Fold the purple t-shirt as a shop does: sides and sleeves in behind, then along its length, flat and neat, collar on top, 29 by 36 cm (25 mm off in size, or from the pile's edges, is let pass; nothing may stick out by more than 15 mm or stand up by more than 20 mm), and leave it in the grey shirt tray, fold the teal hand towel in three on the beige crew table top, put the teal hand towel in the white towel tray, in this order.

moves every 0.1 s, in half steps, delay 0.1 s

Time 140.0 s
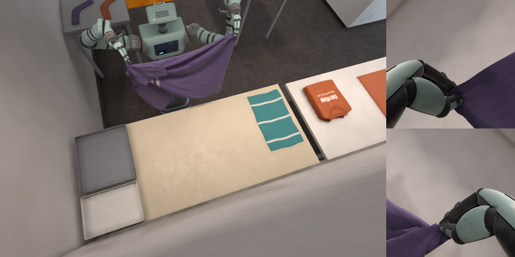C570 R426692414539570440539429441000t515539602i518544605m506543604e348725479 L566690459510570430490571570000t516464603i519452606m507455605e570747502

B484501501
hold
hold
hold
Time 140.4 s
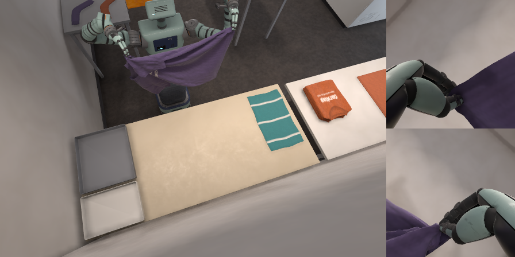C570 R425693418539571441539429441000t515539602i518544605m506543604e347725483 L565690464510571430490571570000t516464603i519452606m507455605e569747506

hold
hold
hold
hold
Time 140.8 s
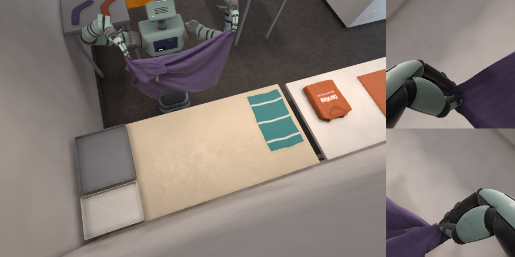C570 R425692419539571441539429441000t515539602i518544605m506543604e347725483 L565690464510571430490571570000t516464603i519452606m507455605e569747506

hold
hold
hold
hold
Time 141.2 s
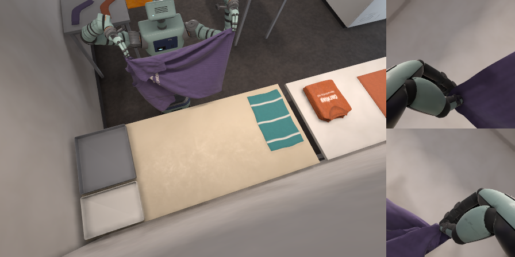C570 R425693418539571441539429441000t515539602i518544605m506543604e347725483 L565690463510571430490571570000t516464603i519452606m507455605e569747506

hold
hold
hold
hold
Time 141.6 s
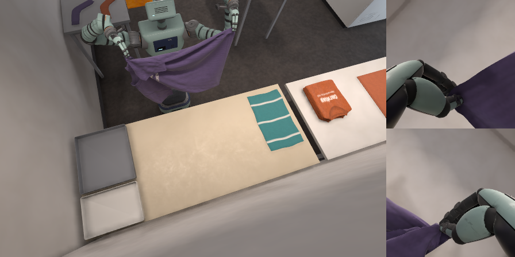C570 R425692418539571441539429441000t515539602i518544605m506543604e347725483 L565690464510571430490571570000t516464603i519452606m507455605e569747506

hold
hold
hold
hold
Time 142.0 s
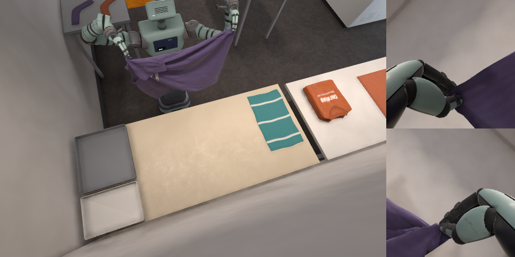C570 R425693418539571441539429441000t515539602i518544605m506543604e347725483 L565690464510571430490571570000t516464603i519452606m507455605e569747506

hold
hold
hold
hold
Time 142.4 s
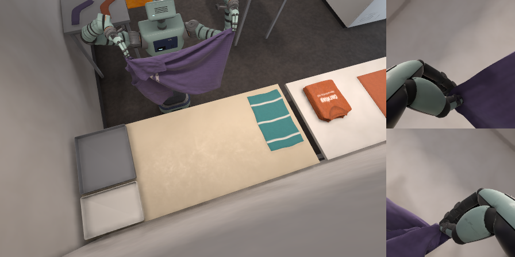C570 R425693418539571441539429441000t515539602i518544605m506543604e347725483 L565690464510571430490571570000t516464603i519452606m507455605e569747506

hold
hold
hold
hold
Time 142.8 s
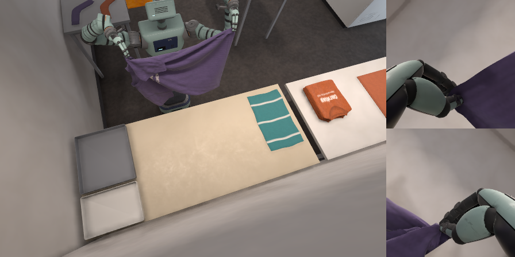C570 R425693418539571441539429441000t515539602i518544605m506543604e347725483 L565690464510571430490571570000t516464603i519452606m507455605e569747506

hold
hold
hold
hold
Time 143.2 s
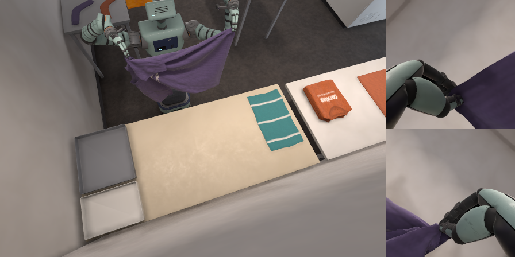C570 R425693418539571441539429441000t515539602i518544605m506543604e347725483 L565690464510571430490571570000t516464603i519452606m507455605e569747506

hold
hold
hold
hold
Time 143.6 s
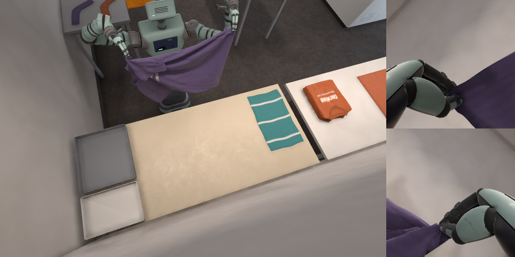C570 R425693418539571441539429441000t515539602i518544605m506543604e347725483 L565690464510571430490571570000t516464603i519452606m507455605e569747506

hold
hold
hold
hold
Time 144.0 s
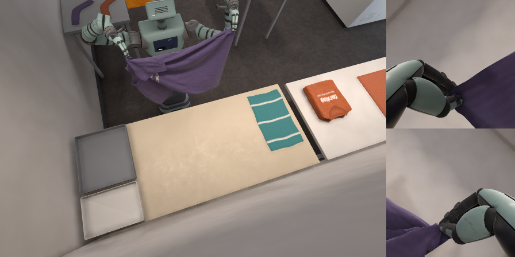C570 R425693418539571441539429441000t515539602i518544605m506543604e347725483 L565690464510571430490571570000t516464603i519452606m507455605e569747506

hold
hold
hold
hold
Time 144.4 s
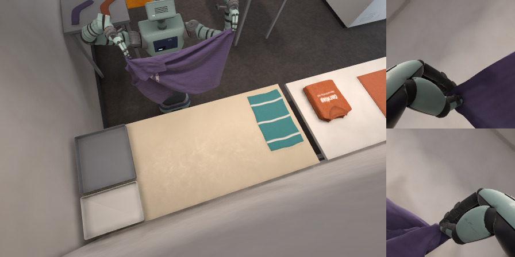C570 R425693418539571441539429441000t515539602i518544605m506543604e347725483 L565690464510571430490571570000t516464603i519452606m507455605e569747506

hold
hold
hold
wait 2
R500532503504502502500 L498532501503500500500
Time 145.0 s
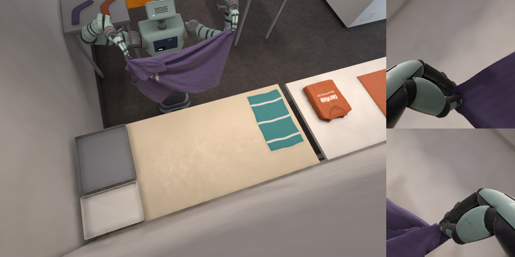C570 R425693418539571441539429441000t515539602i518544605m506543604e347725483 L565690464510571430490571570000t516464603i519452606m507455605e569747506

R500568503507502505500 L500568500508500501500
R501578502508502506500 L503578497511502501500e522566507
R500576500510502505500 L502578496511502501500e516562507
R500578500510502505500 L500578497511500501500e516562513
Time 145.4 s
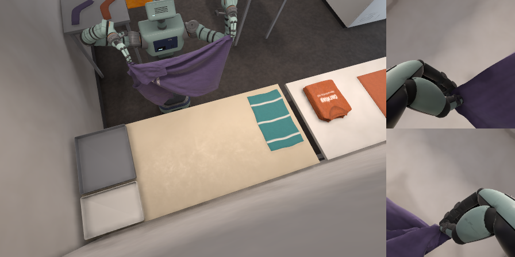C570 R425707418535575444540434437000t515539602i518544605m506543604e343731484 L566705463509574434490567574000t516464603i519452606m507455605e574761509

R498578501510504505500 L500576500511500504500e513562512
R500576503510504505500 L499576498511502504500e509564511
R500576500510502505500 L500576497511502501500e506562513
R500576500510502505500 L502576496511500501500e503560513
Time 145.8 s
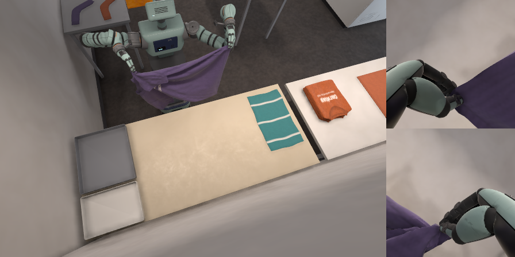C570 R425726418531579448540439432000t515539602i518544605m506543604e340736485 L566723462508579440489561578000t516464603i519452606m507455605e577775512

R498578501510502505500 L502578496513500502500e499562511
R500578500510502505500 L500578497513502502500e495562512
R500578500510504505500 L500576497511502501500e491562511
R500576503510504505500 L502576499511500501500e488564510
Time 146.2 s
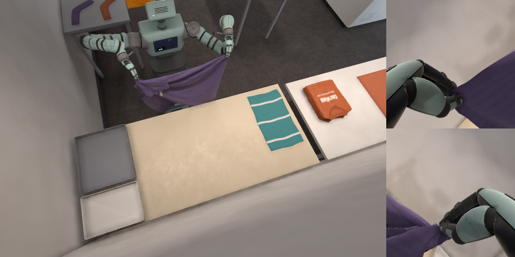C570 R425746417527584454541446426000t515539602i518544605m506543604e338739486 L566744461507585447489553584000t516464603i519452606m507455605e576789514

R498576501510502505500 L502576499511500501500e484564511
R500578500508502506500 L500576497511500501500e478564511
R500578500508504506500 L500578497511500501500e474566509
R500578500510504505500 L502578496511500501500e470564508
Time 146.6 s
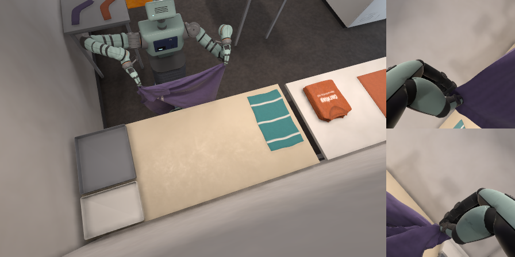C570 R425763417523588458541452422000t515539602i518544605m506543604e338741485 L566760460506588453489547587000t516464603i519452606m507455605e571804517

R500572500510502505500 L502570496510500502500e468558509
R500542503 L500542500e478534505
hold
R498496504 L498496504502500499500
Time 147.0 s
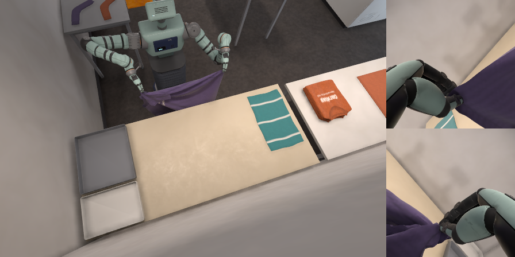C570 R425775417520590462541457420000t515539602i518544605m506543604e338741483 L566773459505590458488543590000t516464603i519452606m507455605e566813518

hold
hold
hold
hold
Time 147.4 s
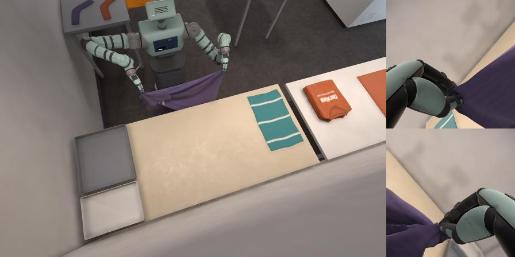C570 R425775417520590462541457420000t515539602i518544605m506543604e338741483 L566773459505591458488542590000t516464603i519452606m507455605e567812519

hold
Re499510493
hold
Re501512492
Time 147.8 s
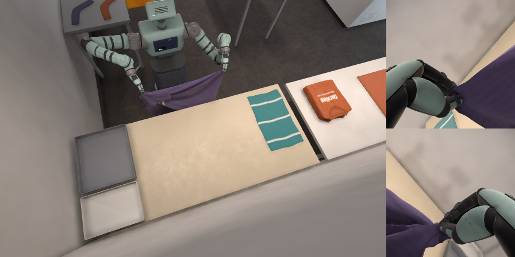C570 R425775417519591462541458419000t515539602i518544605m506543604e338743483 L566773459505591458488542590000t516464603i519452606m507455605e567812519

R500496503500500500500
Re501514492
Re499520490
Re501522489
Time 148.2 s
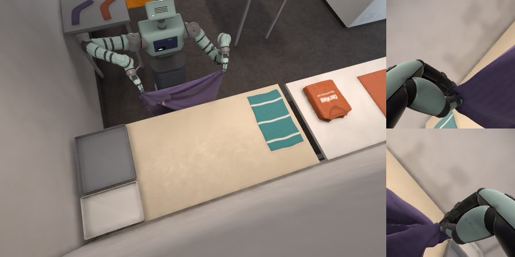C570 R425775417519591462541458419000t515539602i518544605m506543604e338746482 L566773459505591458488542590000t516464603i519452606m507455605e567812518

Re499520490
Re500526487
Re500534484
Re502544480 L500498503
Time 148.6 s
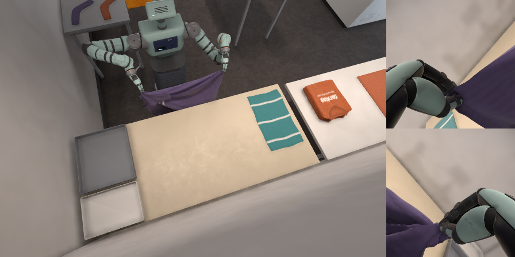C570 R425775417519591462541458419000t515539602i518544605m506543604e337751480 L566773459505591458488542590000t516464603i519452606m507455605e567812518

Re502558475
Re507572468
Re514584464
Re520594462
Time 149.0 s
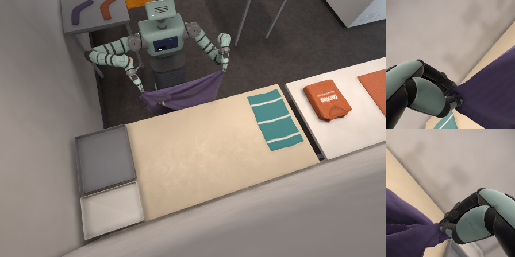C570 R425775417519591463542458419000t515539602i518544605m506543604e338767474 L566773459505591458488542590000t516464603i519452606m507455605e566812518

Re531594460
Re538592462
Re536564472
hold
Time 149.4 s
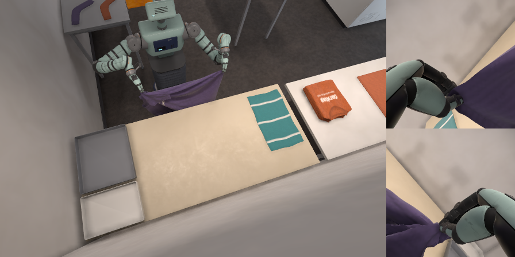C570 R425775417520591463541458419000t515539602i518544605m506543604e345785467 L566773459505591458488542590000t516464603i519452606m507455605e567812518

hold
hold
hold
hold
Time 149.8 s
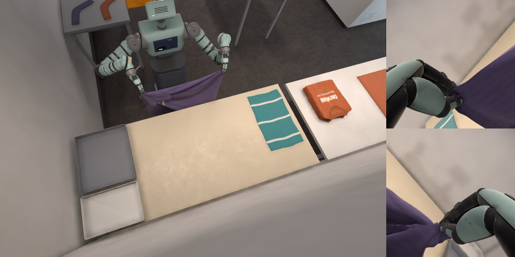C570 R425775417519591462541458419000t515539602i518544605m506543604e345785466 L566773459505591458488542590000t516464603i519452606m507455605e567812518

hold
hold
hold
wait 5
R500498497 L502498499
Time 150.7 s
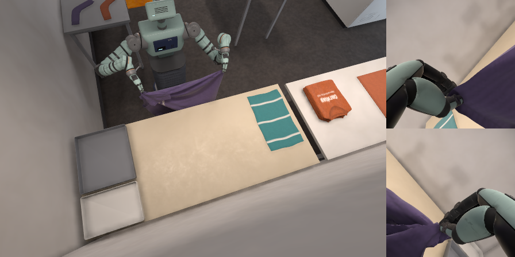C570 R425775417519591462541458419000t515539602i518544605m506543604e345785466 L566773459505591458488542590000t516464603i519452606m507455605e567812518

R507508478499498498500e503502497 L507508478497500500500
R513518457496496498500e505498496 L513520457
R514524446496496498500e503496495 L514524446494500500500
R514524443495496497500e505496493 L516524444
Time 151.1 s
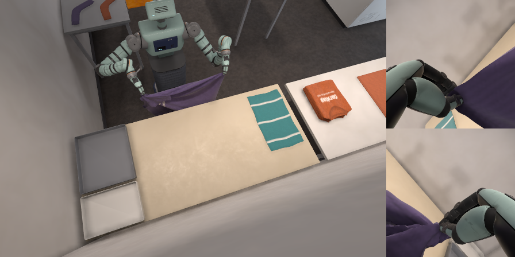C570 R427779408521590462543456421000t515539602i518544605m506543604e346785465 L569777451505590456489544589000t516464603i519452606m507455605e557816511

R516522444495494497500e508494491 L517524446494500500500
R517520449495494497500e511494488 L517524449493500498500
R517522449495496497500e510494487 L518524450493498498500
R515522447495494497500e511494485 L518524448493498498500
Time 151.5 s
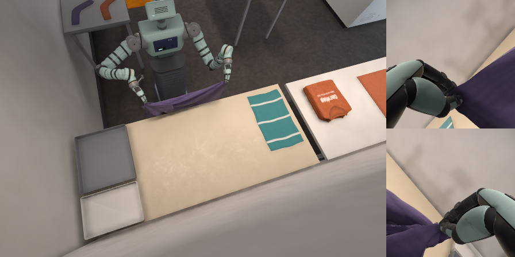C570 R431784397524588460545453424000t515539602i518544605m506543604e348783463 L572782440505588453489547588000t516464603i519452606m507455605e550819507

R514522446495494497500e517496483 L518526445495500497500
R516522444493496495500e518494482 L517524446493500498500
R517522446492496497500e520492480 L515524447
R515522447493494498500e526494478 L518524448494498500500
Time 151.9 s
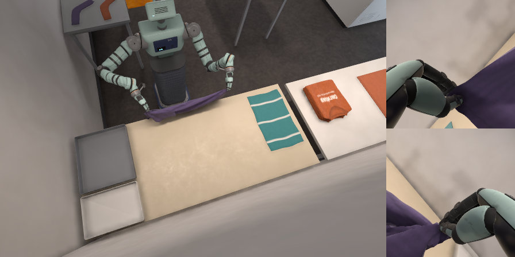C570 R435790384528586458546449427000t515539602i518544605m506543604e352781459 L576788427506586450489550586000t516464603i519452606m507455605e548819505

R515522447495494497500e529494475 L518524448493498498500
R517522446495496497500e533500474 L518524448493500498500
R516522444495496497500e538500473 L517524446493500498500
R516522444495496497500e538490473 L518524448493500498500
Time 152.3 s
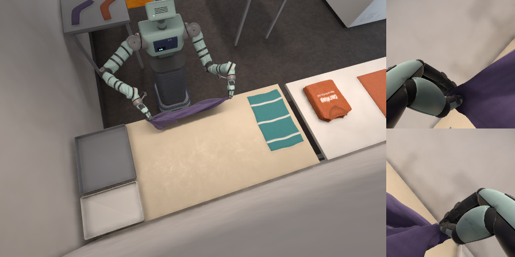C570 R439796372531584456548446431000t515539602i518544605m506543604e358780454 L580794414506585447490553584000t516464603i519452606m507455605e547817503

R515522447495496497500e542488472 L518524448493500498500
R514518451495496497500e542490475 L517522452494498500500
R508508469e530490482 L511510472494498500500
R501500492497500500500
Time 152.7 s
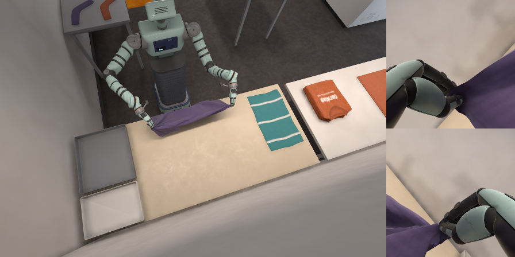C570 R442802360535582455549443434000t515539602i518544605m506543604e366777449 L584800402507583444490556582000t516464603i519452606m507455605e547813500

L501496504
hold
hold
hold
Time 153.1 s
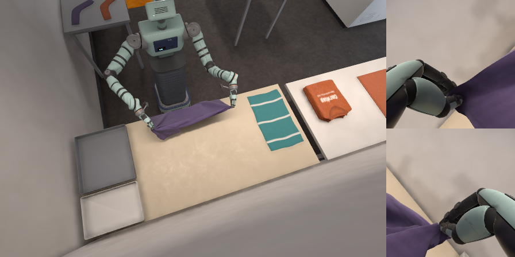C570 R442801360535582454549442435000t515539602i518544605m506543604e366777449 L584800402507582443490558581000t516464603i519452606m507455605e547813500

R503498503 L500498500
R504498505
L501496502
hold
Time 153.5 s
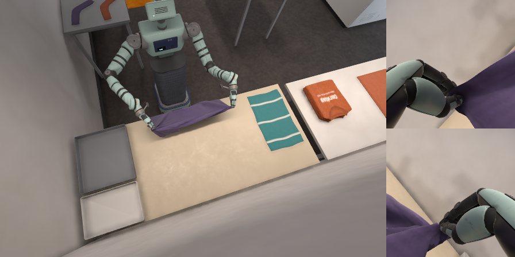C570 R443802360535582454549443434000t515539602i518544605m506543604e366777449 L584800402507582443490557581000t516464603i519452606m507455605e547813500

hold
hold
hold
hold
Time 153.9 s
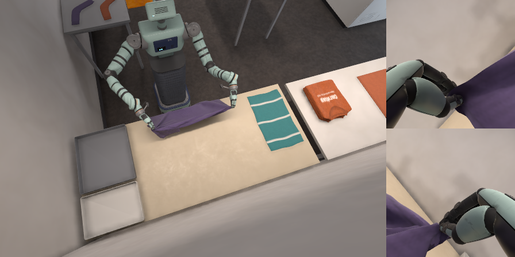C570 R443802360535582454549443435000t515539602i518544605m506543604e366777449 L584800402507582443490558581000t516464603i519452606m507455605e547813500

B504500500
B512500500
R502500499 B523500500
B533500500
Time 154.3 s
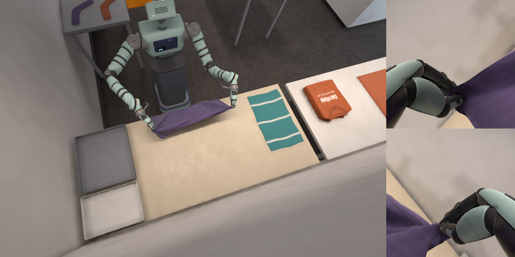C570 R443801357535582454549442435000t515539602i518544605m506543604e368777444 L585799399507582443490558581000t516464603i519452606m507455605e549813495

B542500500
B548500499
B553500499
L498494507500500500500 B555501500
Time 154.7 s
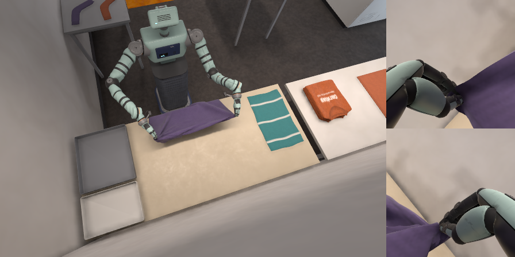C570 R450802337535582454549443434000t515539602i518544605m506543604e374777424 L591801379507582443490557581000t516464603i519452606m507455605e555813475

B555501500
L501496504 B553500499
B548500499
B541500500
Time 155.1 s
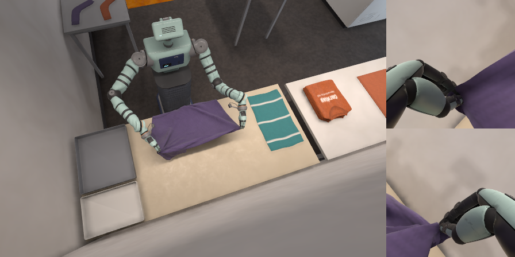C570 R457802314534582454549443434000t515539602i518544605m506543604e381777402 L599801356507582443490557581000t516464603i519452606m507455605e562813453

B532500500
B522500500
B512500500
hold
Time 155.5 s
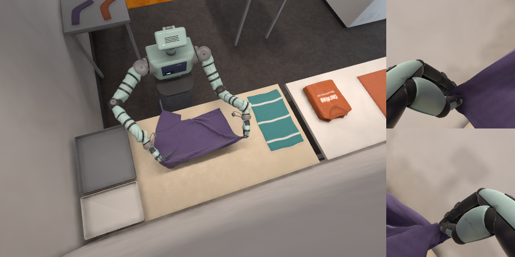C570 R461802302535582454549443434000t515539602i518544605m506543604e383777393 L603801344507582443490557581000t516464603i519452606m507455605e566813443

hold
hold
hold
hold
